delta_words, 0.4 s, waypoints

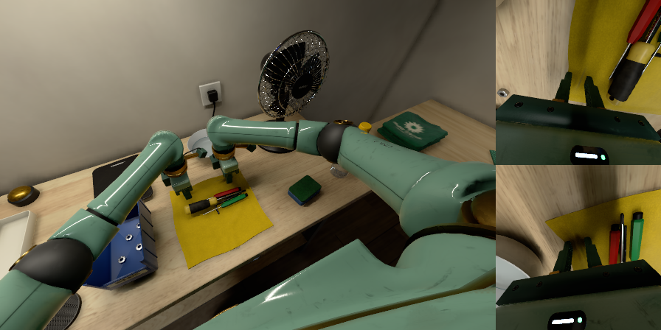R -72 540 401, -1 100 0, 42 1 -91, 24. L -202 540 339, 0 100 0, 42 0 -91, 25. Base. Head -25 50. Camera 555, 0 76 64, 100 0 0

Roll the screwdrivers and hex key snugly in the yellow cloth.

R right 3 down 3 near 5 tipaway 0 close 9 L right 2 down 4 near 5 tipaway 0 close 9 B500500500
